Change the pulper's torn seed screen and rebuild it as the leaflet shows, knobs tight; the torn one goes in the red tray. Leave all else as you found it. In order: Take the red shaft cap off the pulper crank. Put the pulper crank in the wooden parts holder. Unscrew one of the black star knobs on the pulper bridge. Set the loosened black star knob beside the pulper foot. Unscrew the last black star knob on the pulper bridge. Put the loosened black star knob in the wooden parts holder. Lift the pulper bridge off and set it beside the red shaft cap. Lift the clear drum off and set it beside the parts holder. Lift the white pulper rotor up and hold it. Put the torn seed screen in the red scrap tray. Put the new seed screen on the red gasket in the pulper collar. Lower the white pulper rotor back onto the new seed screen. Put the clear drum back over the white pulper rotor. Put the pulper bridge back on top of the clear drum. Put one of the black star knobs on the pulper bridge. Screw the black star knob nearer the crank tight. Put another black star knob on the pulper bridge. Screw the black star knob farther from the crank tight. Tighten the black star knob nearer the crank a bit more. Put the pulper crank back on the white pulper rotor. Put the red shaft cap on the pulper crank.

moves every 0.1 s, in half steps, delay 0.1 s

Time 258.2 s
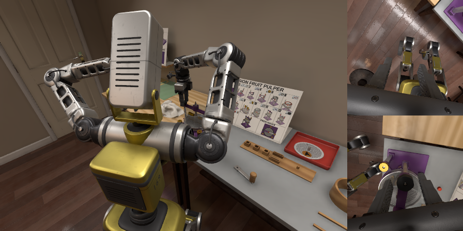C532 R498613455500600501543500590048e537541396 L435597422500600500594500465048e364555428

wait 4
R499502502
hold
hold
hold
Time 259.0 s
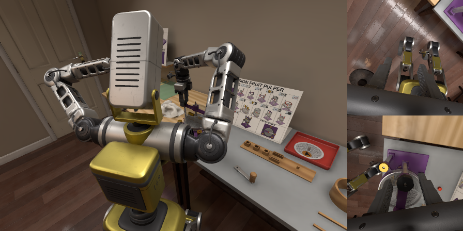C532 R498613455500600500544500590048e536542396 L435597422500600500594500465048e364555428

R500486500500464500500
R500474500500430500500
R500470500500416500500
R500470500498414499500
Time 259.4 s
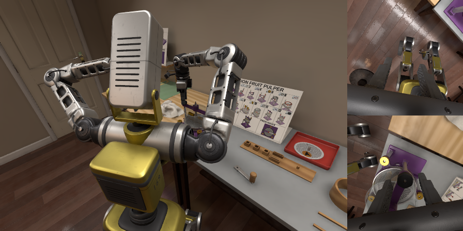C532 R498609455500600501512500599048e538542396 L435597422500600500594500465048e364555428

R500468500498414499500
R501470498500414500500
R505472493500414500500
R508474490500416500500
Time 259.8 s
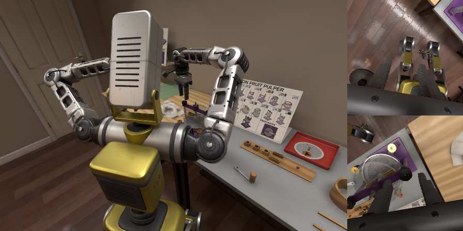C532 R498603455500600500450500586048e541545397 L435597422500600500594500465048e364555428

R514478486500416500500
R519482480500414500500e527504487
R525484471500414500500
R530486465500414500500
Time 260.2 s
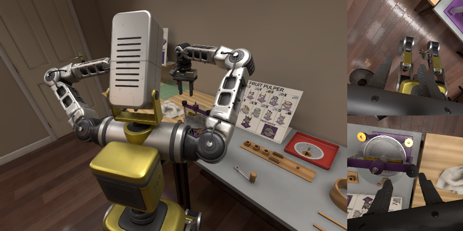C532 R502598451500600500408500540048e546547396 L435597422500600500594500465048e364555428

R535490463500414500500
R535490463500416500500
R535492463498416499500
R533494462498414499500e541516474
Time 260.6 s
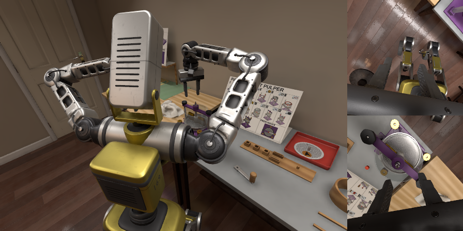C532 R509595443500600501403500477048e556550391 L435597422500600500594500465048e364555428

R534500460500414500500e542518472
R536506461500414500500e542522472
R535510463500414500500e539528473
R535510463498414499500e538528472
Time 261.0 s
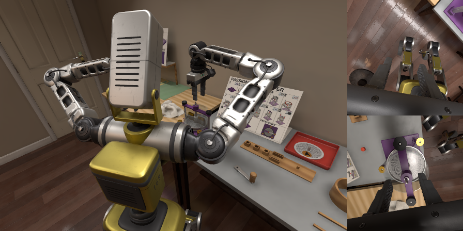C532 R517596435500600501436500423048e565554385 L435597422500600500594500465048e364555428

R532512464498416499500e535528473
R529512467500416500500
R524516473500414500500
R518520482500414500500
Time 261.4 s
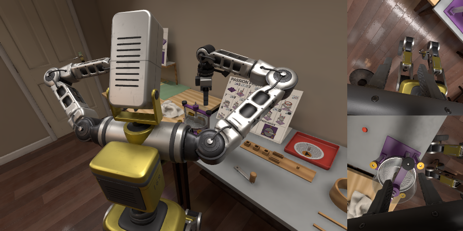C532 R523598427500600501494501400048e573560379 L435597422500600500594500465048e364555428

R511524489498414499500
R506526492498414499500e510522498
R503526497500416500500e507518499
R501526498500416500500
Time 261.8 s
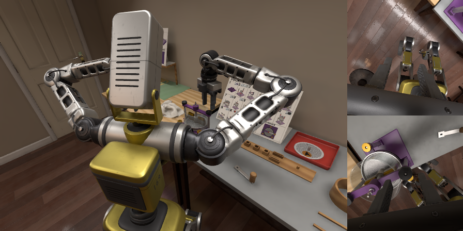C532 R526604425500600500555500417048e576566377 L435597423500600500594500465048e364555428

R500528500500414500500
R500530500500414500500
R500528500500414500500
R500526500500420500500e504516502
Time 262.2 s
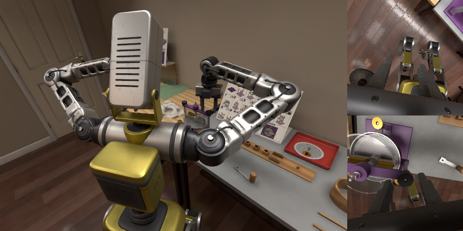C532 R526610425500600500594500466048e578572378 L435597422500600500594500465048e364555428

R500516500500450500500
R500506500
hold
hold
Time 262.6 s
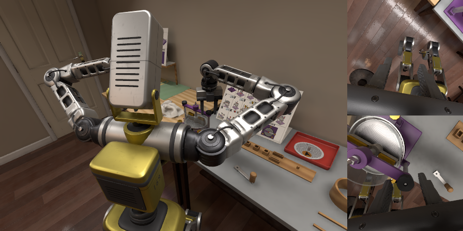C532 R526613425500600500600500495048e579574378 L435597422500600500594500465048e364555428

R500498500501500498460
R500498500501500498460
R500500500500500500464
hold
hold
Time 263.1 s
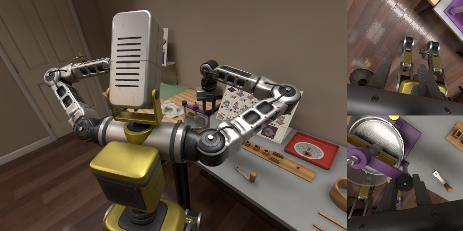C532 R526613425500600500600500495028e578574378 L435597422500600500594500465048e364555428

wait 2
R500500500500544500500
R500500500500590500500
R500500500500608500500
R500500500500608500500e498484495
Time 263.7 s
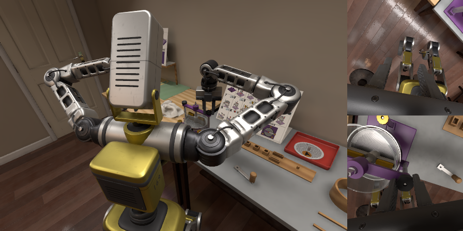C532 R526613425500600500593500464028e578573378 L435597422500600500594500465048e364555428

R500500500500608500500
R500500500500610500500
R500500500500610500500e499484493
R500500500500610500500
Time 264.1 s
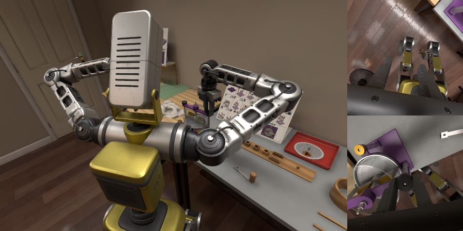C532 R526613425500600500539500408028e578571377 L435597422500600500594500465048e364555428

R500500500500610500500
R500500500500608500500e499484491
R500500500500608500500
R500500500500610500500
